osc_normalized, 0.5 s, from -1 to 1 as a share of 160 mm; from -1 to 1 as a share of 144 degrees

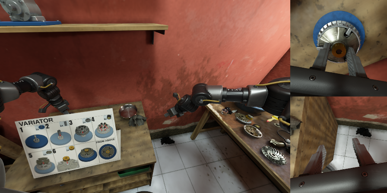R 607 -94 103, 39 31 -87, 63 -78 0, 55. L 510 630 80, 0 0 -100, 41 91 0, 35. Base. Camera 135 12 622, 77 11 -63, 14 -99 0

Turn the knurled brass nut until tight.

[0.000, 0.000, 0.000, 0.000, 0.000, 0.000, 0.00, -0.001, -0.001, 0.003, 0.000, 0.000, 0.448, 0.36, 0.000, 0.000, 0.000]
